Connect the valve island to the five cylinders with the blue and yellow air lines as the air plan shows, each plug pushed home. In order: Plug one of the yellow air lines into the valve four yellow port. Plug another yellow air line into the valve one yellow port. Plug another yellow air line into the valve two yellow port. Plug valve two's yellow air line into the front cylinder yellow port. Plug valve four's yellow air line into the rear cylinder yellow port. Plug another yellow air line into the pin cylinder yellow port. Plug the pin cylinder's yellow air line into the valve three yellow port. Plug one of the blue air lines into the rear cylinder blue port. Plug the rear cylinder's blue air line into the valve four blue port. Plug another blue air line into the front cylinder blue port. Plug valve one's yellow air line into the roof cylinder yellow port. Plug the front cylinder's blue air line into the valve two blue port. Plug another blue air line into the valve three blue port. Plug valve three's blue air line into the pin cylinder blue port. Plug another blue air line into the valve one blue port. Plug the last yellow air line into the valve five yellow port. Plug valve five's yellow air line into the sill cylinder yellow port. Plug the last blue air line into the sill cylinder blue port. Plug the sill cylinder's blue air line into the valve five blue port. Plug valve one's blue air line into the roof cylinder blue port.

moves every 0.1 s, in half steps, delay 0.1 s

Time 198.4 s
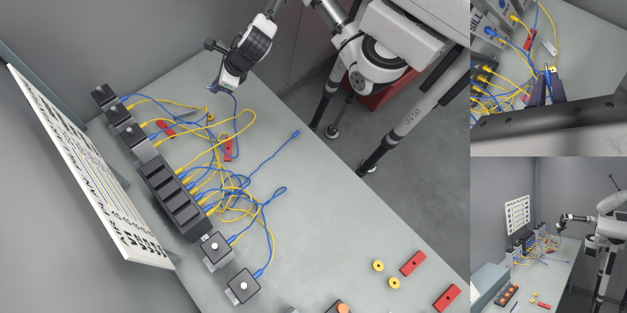C567 R472690383450586505509499600012e536656462

R457522364498416500500e425548448
R452548383498428500500e431558448
R451570405498444502500e442562453
R452576427498466502500e454552458
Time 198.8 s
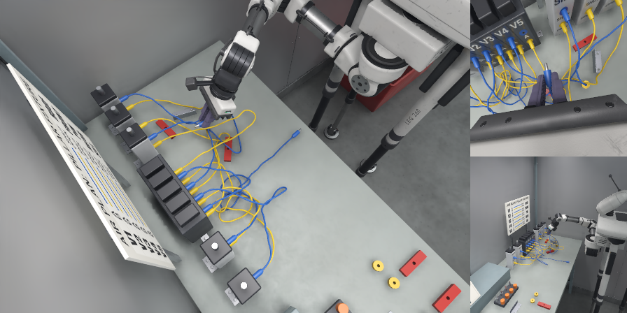C567 R464694355457587476451500587012e521665451

R451570445500484500500
R456558462500494500500
R465546472
R479526485
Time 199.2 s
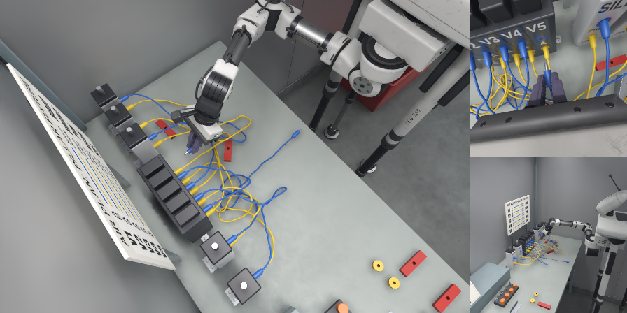C567 R455708343461587469437500578012e513674443

hold
hold
hold
hold
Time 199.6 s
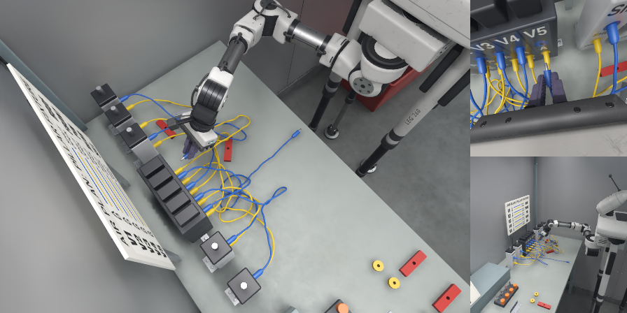C567 R452711341461587469438500578012e511676441

hold
R485500487
R471500476
R466502470
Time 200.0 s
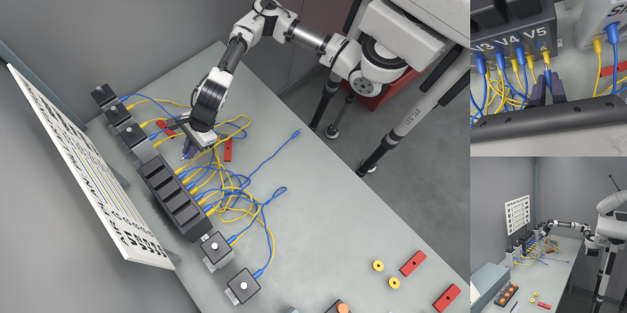C567 R451711340461587469438500578012e511676440

R467502472e482494467
R471500476e486490471
R475498483
R479500483
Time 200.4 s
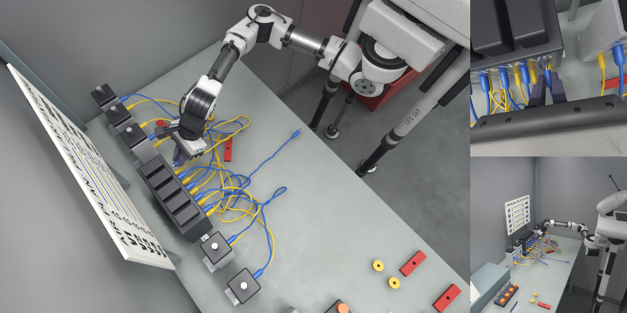C567 R444711334461587469438500578012e506675432

R479500483
R483500485
hold
R492500494
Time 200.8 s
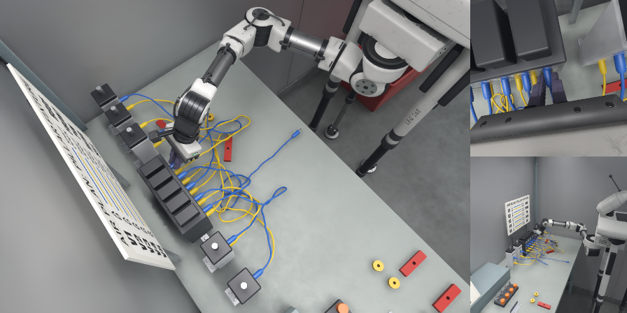C567 R442711333463588470438500578012e505675429

R498500498
hold
R498500498
hold
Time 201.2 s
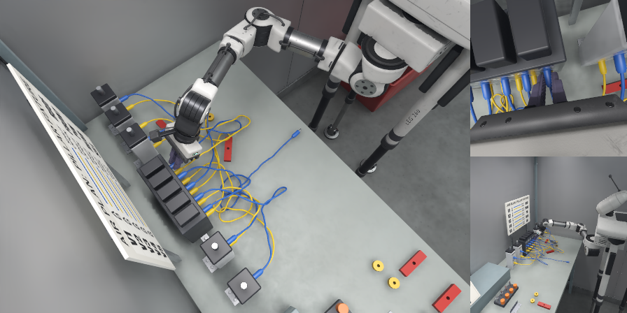C567 R442711333462587470438500578012e505675430

hold
R498500498498500502514
hold
hold
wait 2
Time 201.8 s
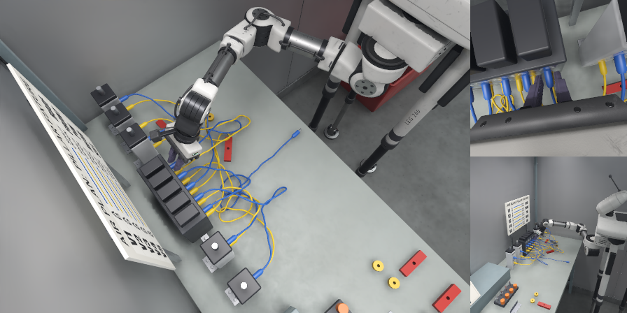C567 R442711332461587469438500578026e505675430

R500500500500500500500
R506486504
R515466513
R533446524500492500500
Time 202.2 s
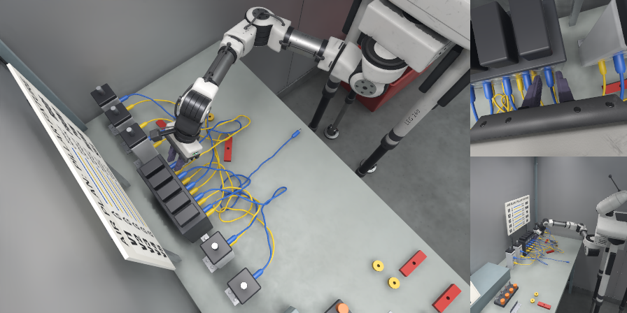C567 R443709333461587469438500578026e506675430

R554436531500478500500e528476546
R570448532500456500500e533494556
R583478528500434500500e531524554
R587506525500420498500e526552545
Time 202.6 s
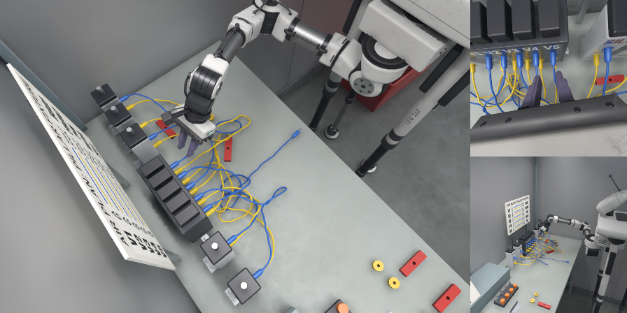C567 R457698340471587459418500557026e512674442

R589518523500414498500
R591520521500412500500e517556525
R593522523500412500500e515550519
R591522525500412498500e506546504
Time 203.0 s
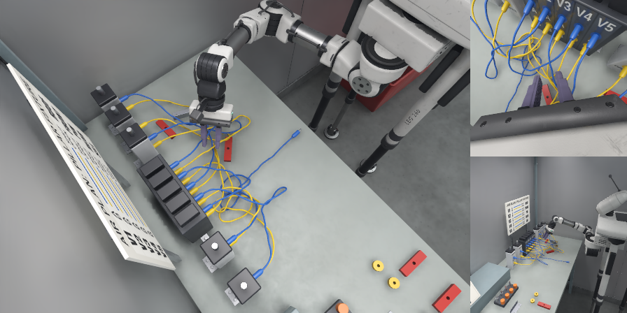C567 R473702344495587450400499507026e515682447

R589520527500412498500e500540496
R589520529500412498500e498536494
R588518533500412498500e495528488
R588520535500412498500e496502494
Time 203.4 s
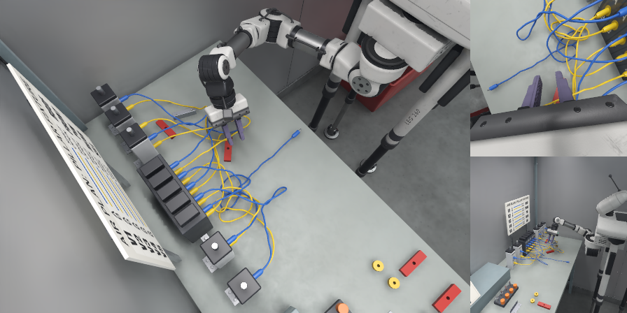C567 R492705350526587457415499448026e516691448

R588522535500412500500e502462506
R586522537502412500500e502436508
R584520537502412498500
R582520536500412498500
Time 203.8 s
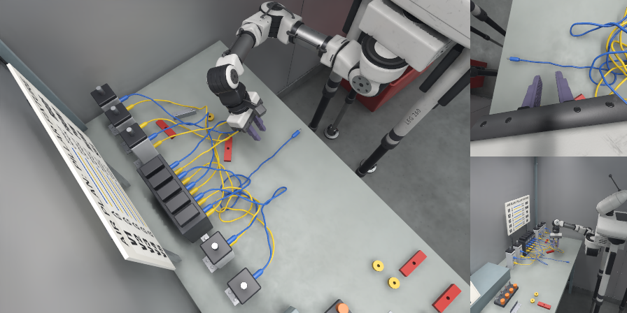C567 R510710358545587481462500408026e517686449

R580520536500414498500
R580518538500414500500
R578518538500414500500e498404498
R572528536502416500500e516288503
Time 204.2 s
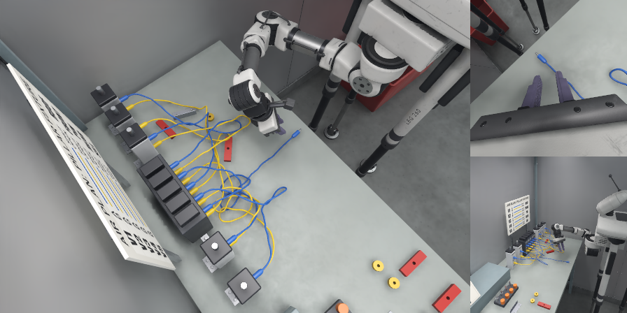C567 R526714366548587511523499403026e514690444

R566542536502420500500e515316487
R553554527500436498500e501420472
R529554514500464498500e491484483
R510544507500488500500
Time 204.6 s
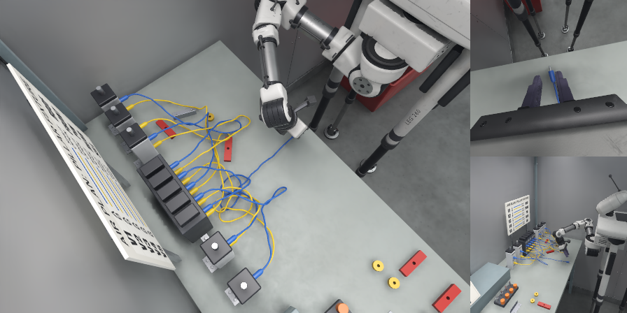C567 R538723372537586534567500426026e515660442

R504522500
hold
hold
hold
R498516500
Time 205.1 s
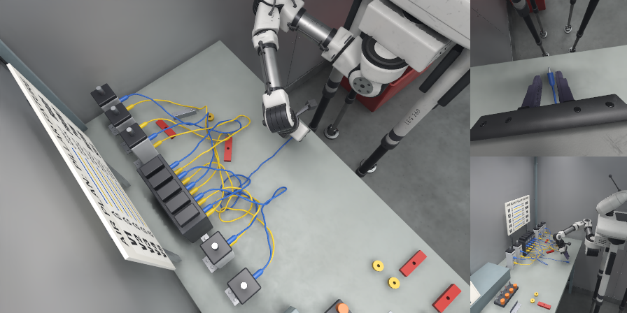C567 R539727373536586535569500428026e514662441

R498532498
R500542498
R502542498e492520500
R502536500e494514498
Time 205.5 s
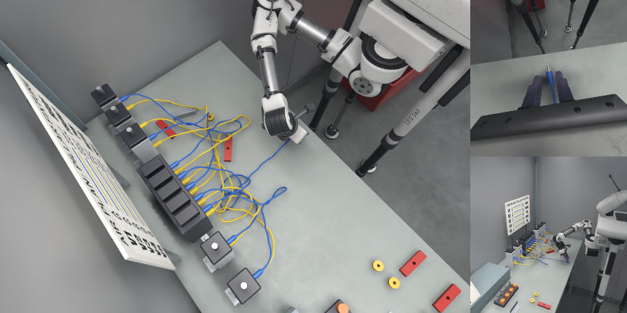C567 R539733372536586535569500428026e512666440

R500528500500500500474e496510500
R500516498
hold
R500500500
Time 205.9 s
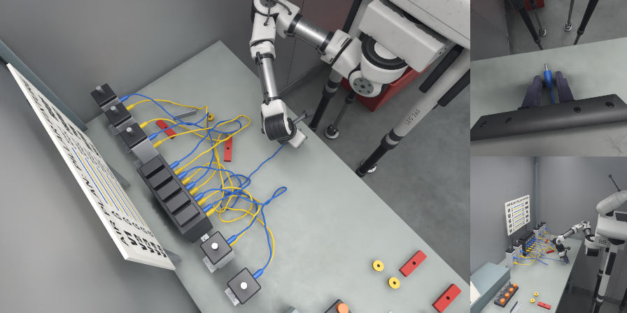C567 R539738372537586535569500428026e512668440

hold
hold
R500496500
R498474500500502500500
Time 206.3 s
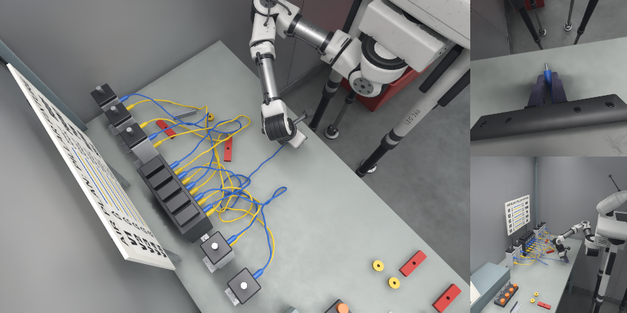C567 R539738372537586535569500428012e512668440

R496446500500506500500
R492412498500518500500e525452521
R484384493500534500500e539434528
R469372488500550500500e546432531
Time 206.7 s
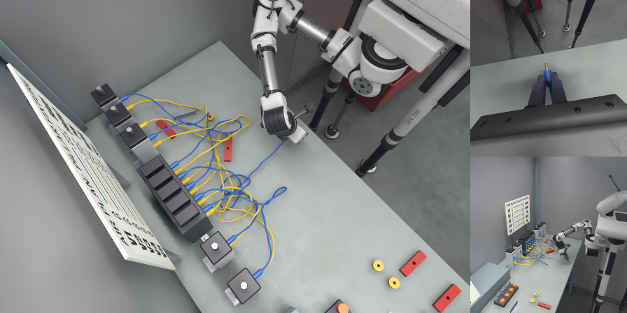C567 R538725372539587531562500422012e517659444

R453372483500562498500e549438529
R431382478500576498500e541458524
R413396475500586500500e527484521
R399412477500592500500e513508519
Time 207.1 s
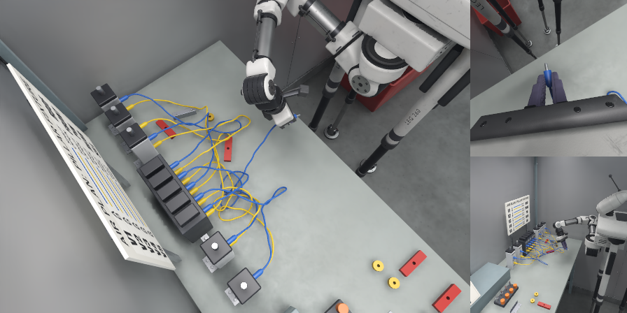C567 R529702369548587513527500404012e524650448

R391426480500594498500e507512514
R387440486500594498500e505514512
R382450494500594500500e505518514
R380462504500594502500e509514517
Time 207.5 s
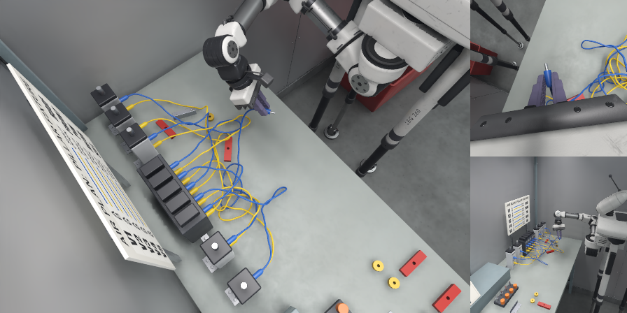C567 R507686364547586481462500407012e526652451

R375474511500594502500e509516517
R373486519500596500500e511510515
R372498525500596500500e517496513
R372506533500594502500e519484511
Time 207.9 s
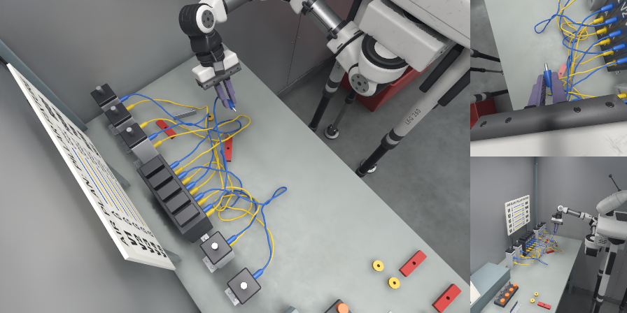C567 R482680366525586456413501451012e527655454

R372514541500594502500e511498511
R373522547500594502500e506502506
R375532551500592502500e504492500
R381544554502588502500e504480494
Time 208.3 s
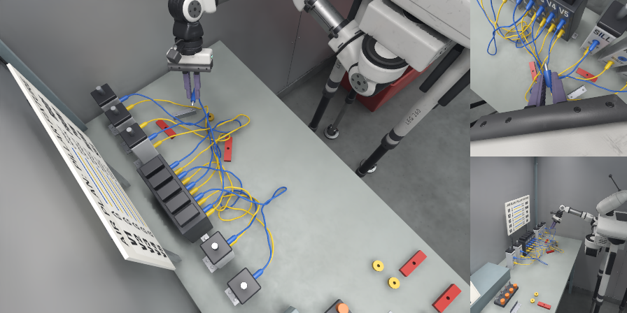C567 R456682373493586450401501515012e530654456

R389560556502580502500e494498494
R403576549500566502500e480528495
R418586536500552502500e472534491
R431584512500534502500e469530482
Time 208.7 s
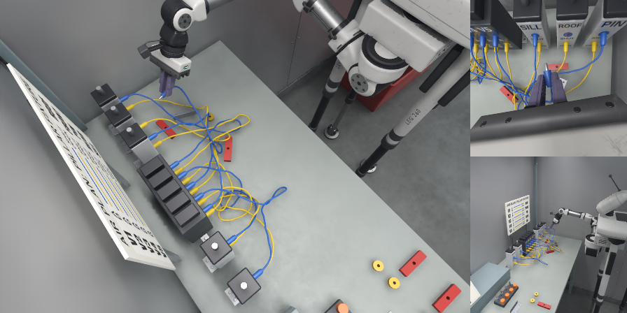C567 R433693384468587462424501565012e528654454

R440574495502520502500e463524472
R453558481502510500500
R465542478
R481524487
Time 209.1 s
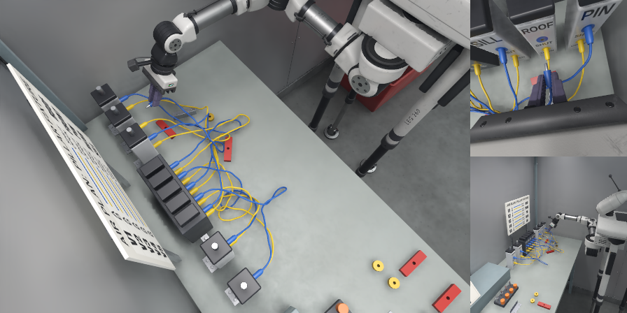C567 R421708384461587468437500578012e521660449

R492510496
hold
hold
R498500498
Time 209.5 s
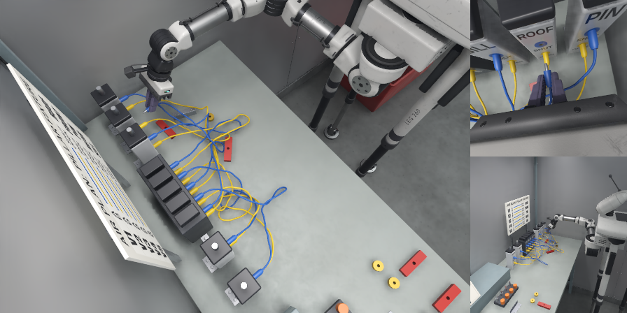C567 R418711382461587469437500578012e519662447

R487500487500502500500
R475500477
R470502470502502498500
R469500474e474500463
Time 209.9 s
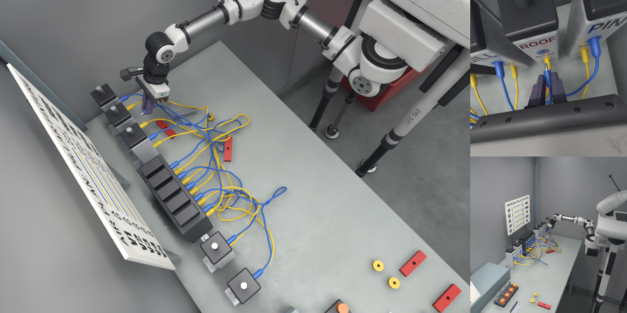C567 R415711379461587469438500578012e516662444

R473500479e478498467
R477498483e485500475
R479500483
R479500483
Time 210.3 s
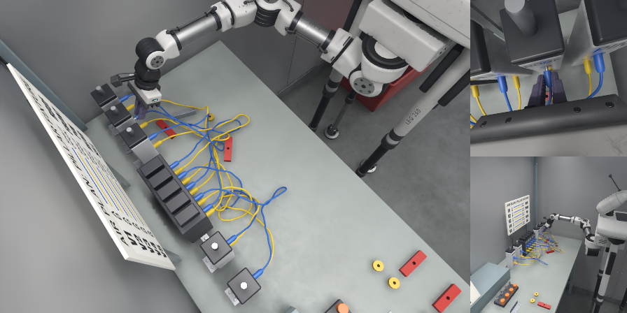C567 R410711375462588470438500579012e511663437

R483500487
hold
R496500498
R500500500
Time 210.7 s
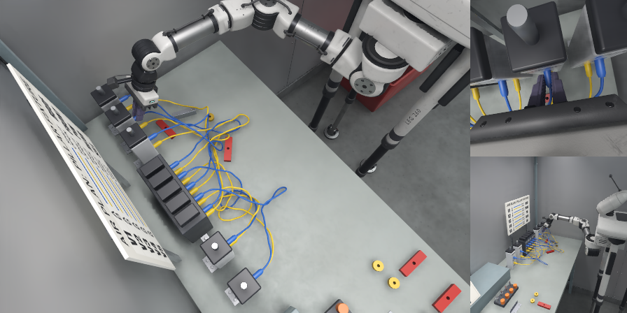C567 R409711374463588471438500578012e510663434

R502500502
hold
hold
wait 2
R502500500500500500514
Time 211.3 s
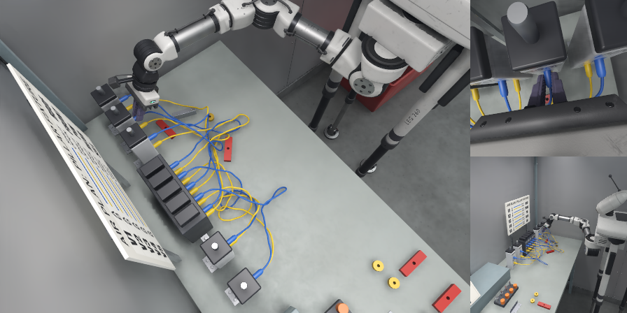C567 R409711374461587470438500579012e510663436

hold
hold
hold
hold
hold
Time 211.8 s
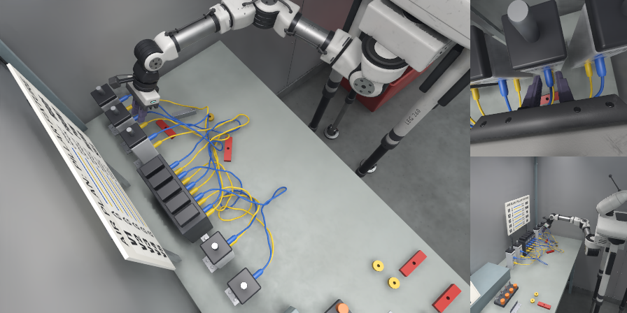C567 R409711374461587470438500579026e511663436

R504490504
R511470511
R525452517500500500504e523470521
R539440520e532460530
R553442519500500500507e542458538
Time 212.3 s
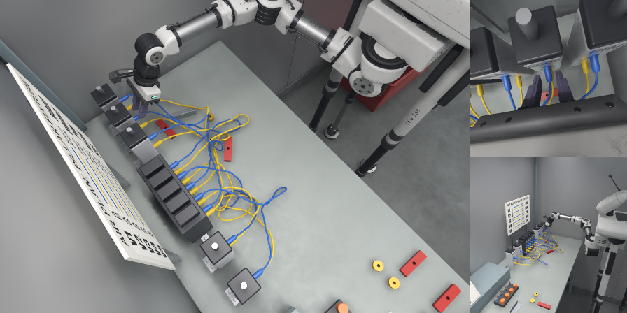C567 R413705376461587470438500579026e515658440

R565448513e550462545
R578462508498500500507
R586472503e549494553
R590478501500498500508e549500551
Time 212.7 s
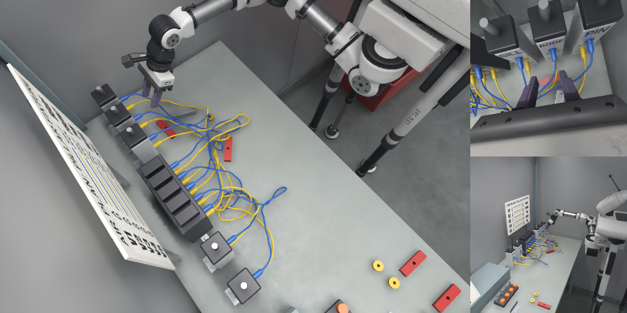C567 R425695379461587470438500579040e523652448

R592484499e552494545
R592484497500498498508e552498543
R590484497e552496539
R578486498498498500503e544500532
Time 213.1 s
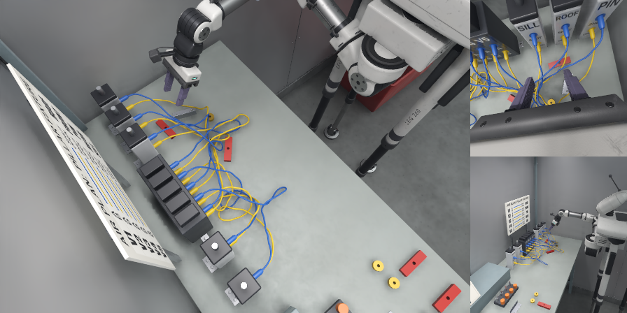C567 R444691379461587469438499578056e533651458

R562490497e529518528
R540494498e513524519
R518498499500500498500e502516508
hold
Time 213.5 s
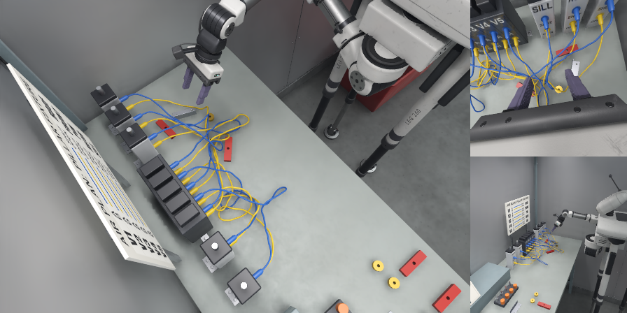C567 R457689379460586469437500578059e540654464

hold
hold
hold
hold
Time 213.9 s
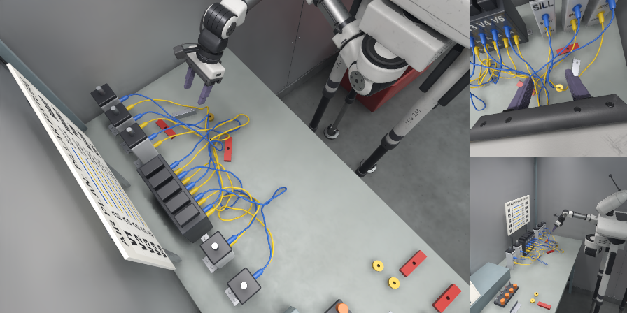C567 R458689379461587469437500578059e540654464

hold
hold
hold
hold
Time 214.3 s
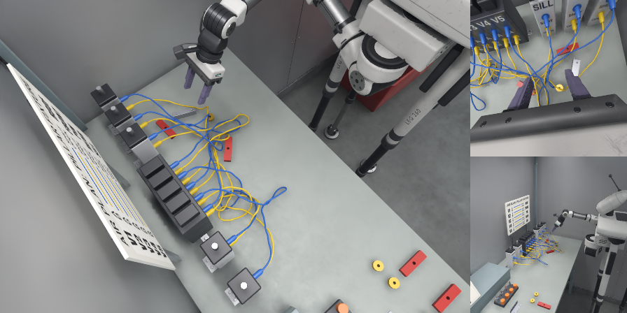C567 R458689379461587469437500578059e540654464

hold
hold
hold
hold
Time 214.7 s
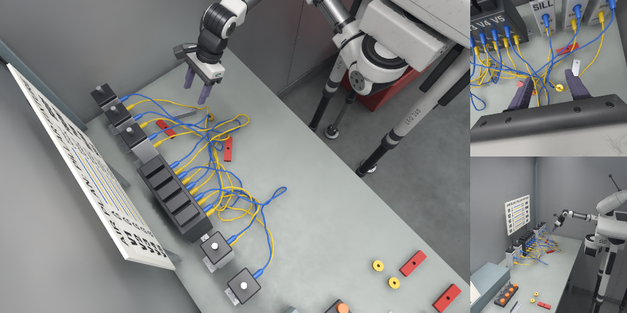C567 R458689379461587469437500578059e540654464

done
